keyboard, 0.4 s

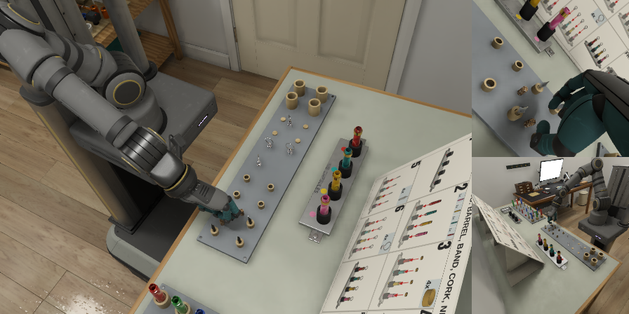R -118 738 397, 0 100 0, 92 0 -40, 10, tips 15 23 90, 15 56 92, 6 36 62. Base. Camera 1636, -9 80 59, 99 12 0

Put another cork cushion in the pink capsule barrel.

> d2 f24 s2
